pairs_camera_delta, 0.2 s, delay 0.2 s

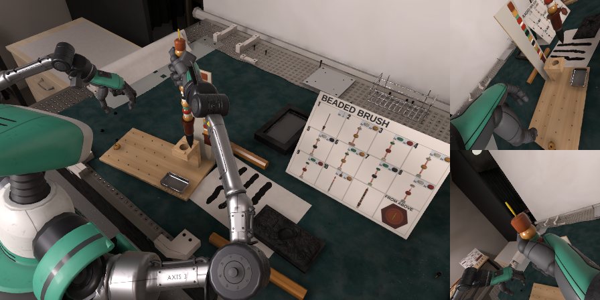R -159 -197 843, -86 -11 49, 42 -69 58, 0, tips 52 85 79, 21 46 76, 6 40 65, -10 37 60, -28 89 109. L -340 -138 1072, 1 69 72, -93 26 -25, 56, tips 15 -11 124, 24 -82 125, 6 -82 125, -10 -40 66, -21 -39 59. Base. Camera 1706, -1 -70 -72

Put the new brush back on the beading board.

R: position x=-33 y=-28 z=+39 rotation rx=+0.2 ry=-1.0 rz=-1.7 thumb thumb_x=-2 thumb_y=+1 thumb_z=-1 index index_x=+0 index_y=+0 index_z=-1 middle middle_x=-1 middle_y=+0 middle_z=-2 ring ring_x=+0 ring_y=+3 ring_z=-3 little little_x=+0 little_y=+0 little_z=+0 | L: position x=+0 y=+0 z=+0 grip=-1 thumb thumb_x=+0 thumb_y=+0 thumb_z=+0 middle middle_x=+0 middle_y=+0 middle_z=+0 ring ring_x=-1 ring_y=+0 ring_z=-1 little little_x=+0 little_y=+0 little_z=+0 | base forward=+0 left=+0 turn_left=+0.0
